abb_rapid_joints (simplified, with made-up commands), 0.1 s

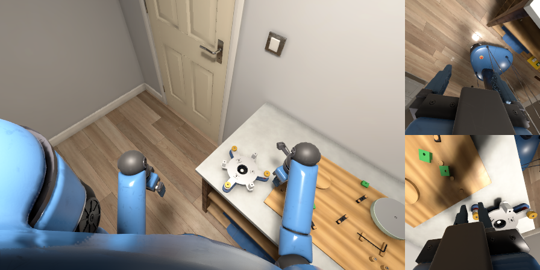R joints -5 5 110 0 -114 141, 452 -185 103, 1 1 -100, -69 72 0, 27. L joints 21 -23 137 0 -114 -21, 264 287 110, 0 0 -100, 0 -100 0, 94. Torso joints 783. Base. Camera 98 22 836, 53 17 -83, 31 -95 0
T_ROB_R: MoveAbsJ [-4.5,4.7,109.7,0.4,-114.1,141.1], v10, fine, tool0;
T_ROB_R: g_MoveTo 26.6;
T_ROB_L: MoveAbsJ [21.2,-23.2,137.1,-0.1,-113.8,-21.2], v10, fine, tool0;
T_ROB_L: g_MoveTo 94.0;
Set_torso [782.7];
Set_base [0.0,0.0,0.0];

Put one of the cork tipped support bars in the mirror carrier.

T_ROB_R: MoveAbsJ [2.6,0.6,113.6,0.2,-114.3,136.9], v400, fine, tool0;
Set_base [0.1,0.1,0.0];
